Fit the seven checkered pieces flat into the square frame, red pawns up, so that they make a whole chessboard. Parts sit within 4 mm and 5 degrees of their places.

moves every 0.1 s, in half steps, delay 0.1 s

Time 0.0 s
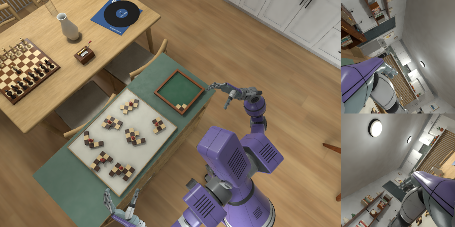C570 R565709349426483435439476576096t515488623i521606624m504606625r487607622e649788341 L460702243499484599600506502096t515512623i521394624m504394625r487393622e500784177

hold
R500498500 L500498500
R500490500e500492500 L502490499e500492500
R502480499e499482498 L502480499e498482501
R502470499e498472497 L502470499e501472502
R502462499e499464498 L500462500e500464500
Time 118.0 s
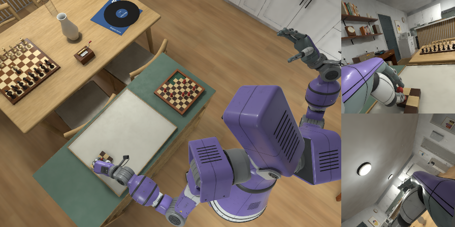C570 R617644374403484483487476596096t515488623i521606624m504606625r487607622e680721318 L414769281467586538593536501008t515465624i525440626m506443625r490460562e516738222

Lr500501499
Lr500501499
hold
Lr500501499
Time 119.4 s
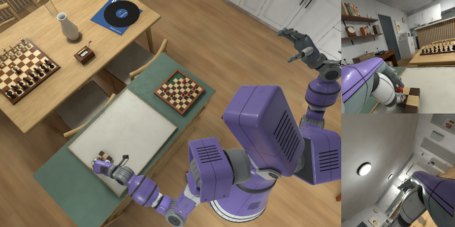C570 R617644374403484483487476596096t515488623i521606624m504606625r487607622e680721318 L415764281467586538593536501008t515465624i524440626m506443625r490462560e516737220

L500446500
L500454500
L500466500
L500484500
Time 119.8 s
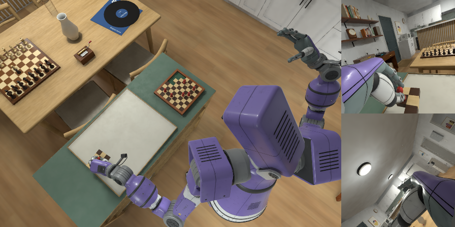C570 R617644374403484483487476596096t515488623i521606624m504606625r487607622e680721318 L415755281467586538593536501008t515465624i524440626m506443625r490462560e513735218

hold
hold
L502494503e497496495
L506488513
L517480532500502500500
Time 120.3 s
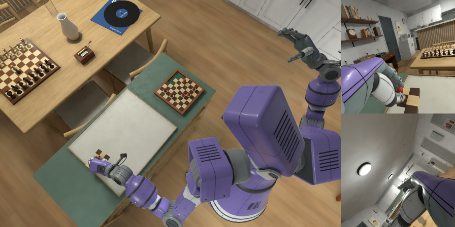C570 R617644374403484483487476596096t515488623i521606624m504606625r487607622e680721318 L415753281467586538593536501008t515465624i524440626m506443625r490462560e513734218

L529476553
L544484572500502500500
L552494583500502500500
L556498593
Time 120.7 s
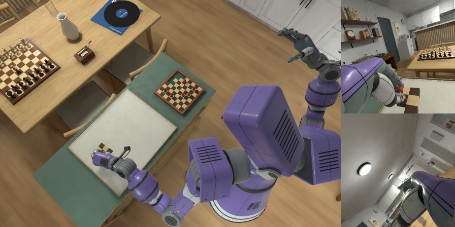C570 R617644374403484483487476596096t515488623i521606624m504606625r487607622e680721318 L422750293467586539593536500008t515465624i524440626m506443625r490462560e513739225

L554500594500504500500
L557500594e507526560
L560500592499504498500e507522560
L564498594e512524567
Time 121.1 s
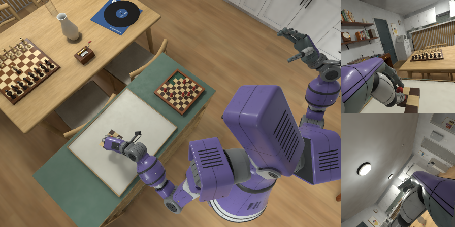C570 R617644374403484483487476596096t515488623i521606624m504606625r487607622e680721318 L433750312468586539593536498008t515465624i524440626m506443625r490462560e515745238

L562500591501502497500e516522569
L563500593502504499500e518520572
L565498591e506510562
L568502592499504498500e497504556
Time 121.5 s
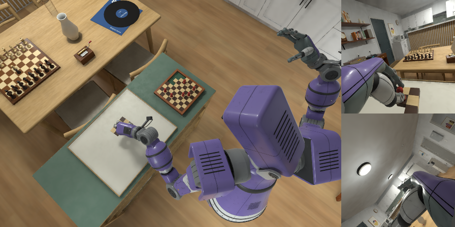C570 R617644374403484483487476596096t515488623i521606624m504606625r487607622e680721318 L446750331469586540594535496008t515465624i524440626m506443625r490462560e518749252

L568500589e499502559
L571504590e495500559
L571502590502504499500e500500563
L571500590e498496564
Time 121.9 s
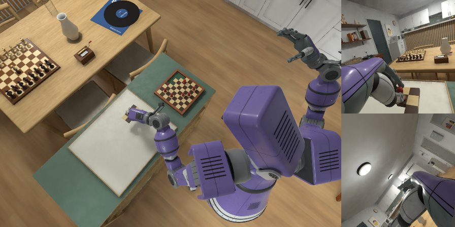C570 R617644374403484483487476596096t515488623i521606624m504606625r487607622e680721318 L461750350470587540594534495008t515465624i524440626m506443625r490462560e518749264

L574502590501504497500e501492569
L574500587e497486570
L576500586499504498500e497484570
L575500585e492480571
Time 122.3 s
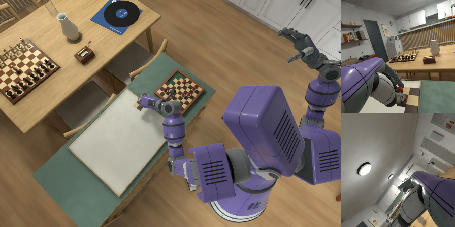C570 R617644374403484483487476596096t515488623i521606624m504606625r487607622e680721318 L476750368472587541594534493008t515465624i524440626m506443625r490462560e518747279

L575500585e493476575
L577498585502504499500e500472578
L581498583e508468579
L582496582501504497500e527466578
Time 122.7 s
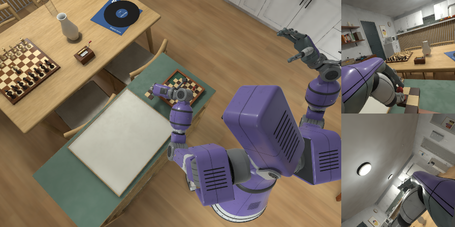C570 R617644374403484483487476596096t515488623i521606624m504606625r487607622e680721318 L492750386472587541594534491008t515465624i524440626m506443625r490462560e518741295

L580498578e545466576
L580500578501504497500
L582500577
L577502571500504500500
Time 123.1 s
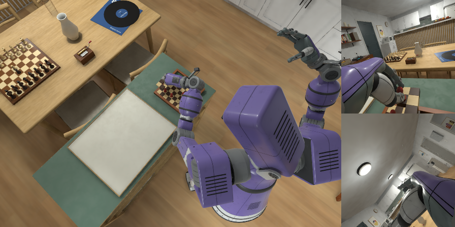C570 R617644374403484483487476596096t515488623i521606624m504606625r487607622e680721318 L508750402474587541594533490008t515465624i524440626m506443625r490462560e528734310

L568504560500504500500e543456553
L548516542e520462540
L529526524e504474527
L511542509e495490511
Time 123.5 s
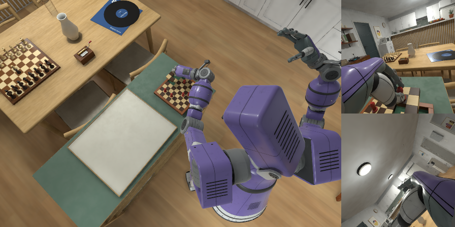C570 R617644374403484483487476596096t515488623i521606624m504606625r487607622e680721318 L521752413474587542594533488008t515465624i524440626m506443625r490462560e534726318

L502544503e496498505
L500542500e494500502
L500534500e492498503
L497522499e495498503
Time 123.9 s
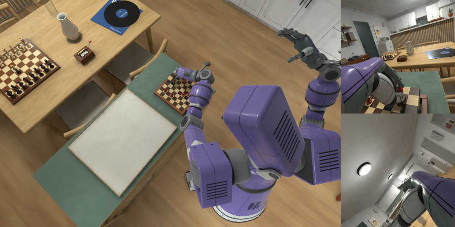C570 R617644374403484483487476596096t515488623i521606624m504606625r487607622e680721318 L522761414475587542594533488008t515465624i524440626m506443625r490462560e533726319

L498510501e498498501
L500504500
hold
hold
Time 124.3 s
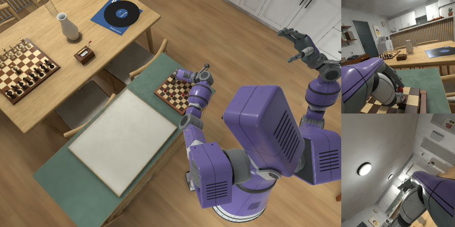C570 R617644374403484483487476596096t515488623i521606624m504606625r487607622e680721318 L521763414475587542594533488008t515465624i524440626m506443625r490462560e533725319

hold
L499504498499500498500
L498508501496500498500
L498508501
L501504502
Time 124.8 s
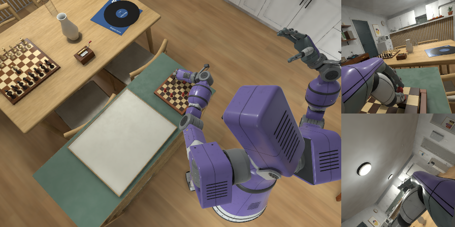C570 R617644374403484483487476596096t515488623i521606624m504606625r487607622e680721318 L521764414476588540594531488008t515465624i524440626m506443625r490462560e533725319

L502506499
L500506500
L500508500
L500510500
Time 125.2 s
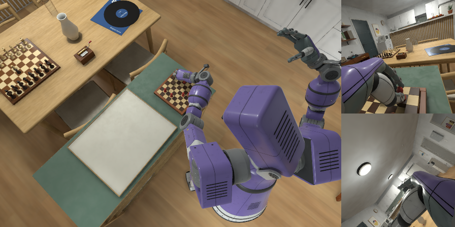C570 R617644374403484483487476596096t515488623i521606624m504606625r487607622e680721318 L521765414476588540594531488008t515465624i524440626m506443625r490462560e534725319

L500510500
L501510497
L502508499
L500508500
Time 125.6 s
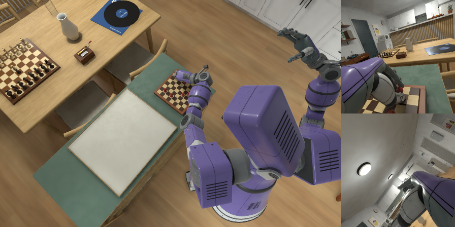C570 R617644374403484483487476596096t515488623i521606624m504606625r487607622e680721318 L521767414476588540594531488008t515465624i524440626m506443625r490462560e534725319

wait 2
L500500500t500495499i499503499m500502499r500500499
L500498500t500498500i500501500m500501500
Lt500501500i500499500m500499500r500500501
L500496500t500501500m500499500r500500501
L500484500t500502500i500498500m500498500
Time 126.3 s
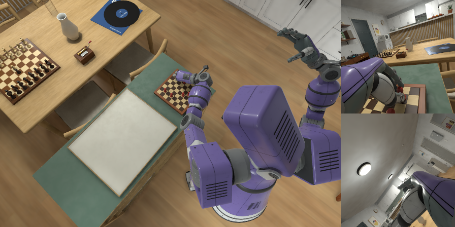C570 R617644374403484483487476596096t515488623i521606624m504606625r487607622e680721318 L521768414476588540594531488010t515466625i524439626m506442625r490462560e534725319

L500470500t500502500i500497500m500497500
L500442500t500506500i500494500m500493500r500500501
L497416499t500508499i500493499m500491500r500499503
L492402491r500499504
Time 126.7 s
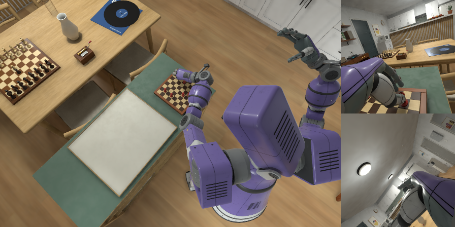C570 R617644374403484483487476596096t515488623i521606624m504606625r487607622e680721318 L521759414476588540594531487020t515470625i524434626m506437625r490462561e532725319

L485406479t500503500i500498500m500496500r500498504e464498498
L472430459r500499503e452510482
L461458442r500499502
L453482431
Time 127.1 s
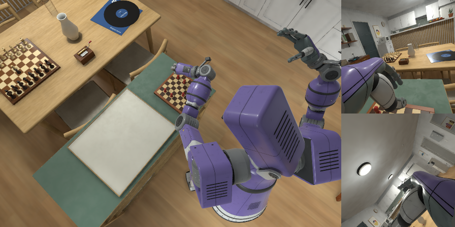C570 R617644374403484483487476596096t515488623i521606624m504606625r487607622e680721318 L517742408476588541594531487029t515475624i524431626m506431625r490460565e523727316

L453496428
L459502436
L467502448
L477500467
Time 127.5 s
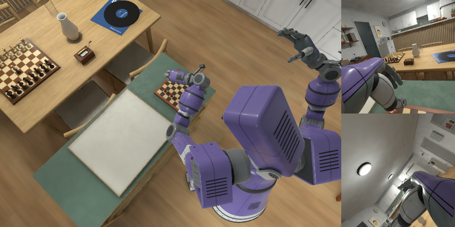C570 R617644374403484483487476596096t515488623i521606624m504606625r487607622e680721318 L509741394476588541594531487029t515475624i524431626m506431625r490460566e514733306

L488502482
hold
hold
L500500500
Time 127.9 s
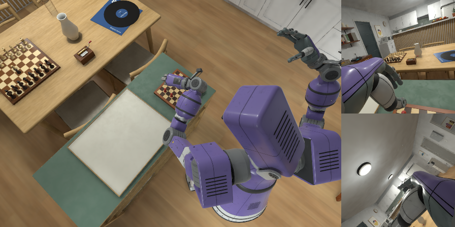C570 R617644374403484483487476596096t515488623i521606624m504606625r487607622e680721318 L506741391476588540594531487029t515475624i524431626m506431625r490460566e512734304

hold
hold
hold
hold
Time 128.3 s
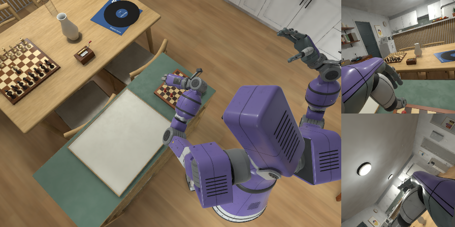C570 R617644374403484483487476596096t515488623i521606624m504606625r487607622e680721318 L506741391476588540594531488029t515475624i524431626m506431625r490460566e512734304

hold
hold
hold
hold
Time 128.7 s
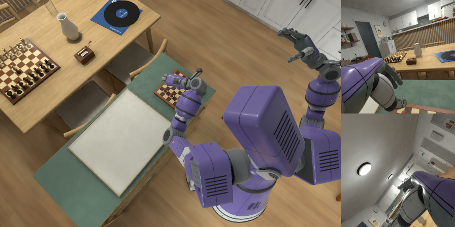C570 R617644374403484483487476596096t515488623i521606624m504606625r487607622e680721318 L506741391476588540594531488029t515475624i524431626m506431625r490460566e512734304

done
